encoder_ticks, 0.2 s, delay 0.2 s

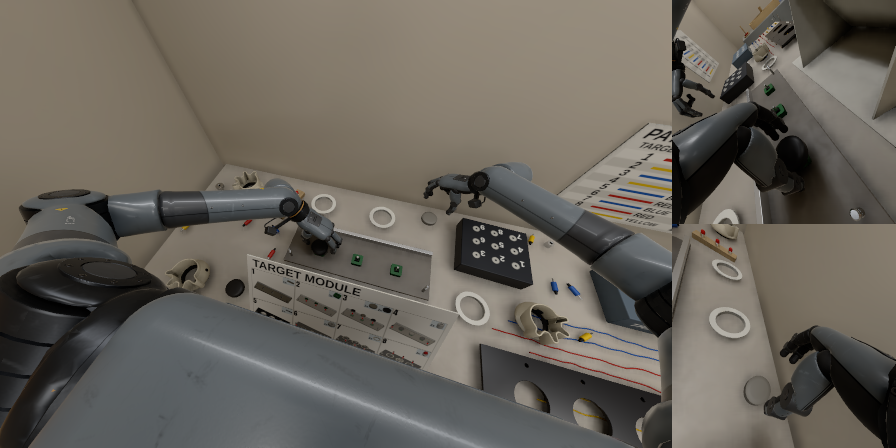R joints 53 51 -66 81 86 -39 -19, 658 -169 103, 0 0 -100, 62 78 0, 70, tips 16 3 124, 27 90 124, 6 90 125, -13 40 67. L joints 26 68 -57 117 88 -45 -51, 418 165 53, 0 0 -100, -3 100 0, 70, tips 17 -3 124, 28 -90 125, 6 -88 125, -13 -42 62. Torso joints 749. Base. Head 17 57. Camera 117 20 690, 52 16 -84, 29 -96 0
2651,2631,1298,2966,3022,1601,1827,70,16,3,124,27,90,124,6,90,125,-13,40,67,2346,2826,1400,3378,3053,1535,1470,70,17,-3,124,28,-90,125,6,-88,125,-13,-42,62,749,0,0,2048,2243,2700

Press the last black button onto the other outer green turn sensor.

2651,2632,1298,2967,3021,1601,1828,70,16,3,124,28,90,124,6,90,125,-13,40,67,2348,2863,1424,3417,3076,1523,1482,70,17,-4,124,27,-90,125,6,-89,125,-13,-40,67,749,0,0,2048,2243,2700
